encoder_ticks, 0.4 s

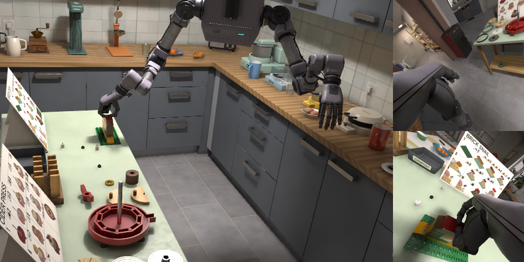R joints -14 26 101 -12 -78 81, 360 -505 943, 1 0 -100, 33 -94 1, 0, tips 15 34 106, 21 53 107, 5 44 74, -11 40 66, -27 37 59. L joints 30 27 97 27 -90 3, 593 423 1178, 0 0 -100, -100 0 0, 96, tips 15 12 123, 26 -105 124, 5 -106 125, -16 -106 122, -40 -102 103. Torso joints 794. Base. Camera 2135 124 1730, -91 -10 -40, -16 98 10
1892,2340,3195,1912,1166,2970,0,15,34,106,21,53,107,5,44,74,-11,40,66,-27,37,59,2395,2358,3151,2355,1028,2084,96,15,12,123,26,-105,124,5,-106,125,-16,-106,122,-40,-102,103,794,0,0,2048

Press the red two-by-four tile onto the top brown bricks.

1887,2344,3206,1919,1151,2968,0,15,35,108,21,56,110,5,44,74,-11,40,65,-27,37,59,2396,2359,3152,2356,1026,2085,96,15,12,123,26,-105,124,5,-106,125,-16,-106,122,-40,-102,103,793,0,0,2048
